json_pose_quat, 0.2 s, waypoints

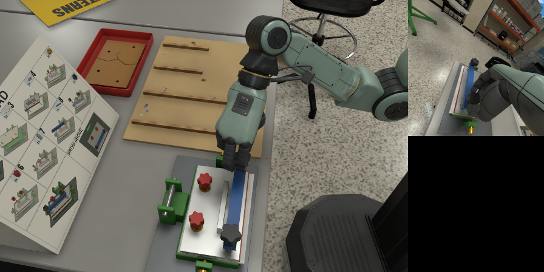R 566 105 1048, 0 0 -100, 50 87 0, 30, tips 20 30 148, 31 79 149, 8 80 150, -13 52 67. Base. Camera 669 587 1705, -2 -64 -77, -100 4 0
{"arm": {"position": [0.566, 0.105, 1.048], "rotation": [0.001, 0.257, 0.966, -0.002], "gripper": 0.030, "thumb": [0.020, 0.030, 0.148], "index": [0.031, 0.079, 0.149], "middle": [0.008, 0.080, 0.150], "ring": [-0.013, 0.052, 0.067]}, "base": [0.000, 0.000, 0.000]}

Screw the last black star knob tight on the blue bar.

{"arm": {"position": [0.566, 0.105, 1.040], "rotation": [0.000, 0.260, 0.965, -0.002], "gripper": 0.017, "thumb": [0.021, 0.043, 0.145], "index": [0.030, 0.073, 0.148], "middle": [0.008, 0.074, 0.147], "ring": [-0.013, 0.050, 0.069]}, "base": [0.000, 0.000, -0.001]}
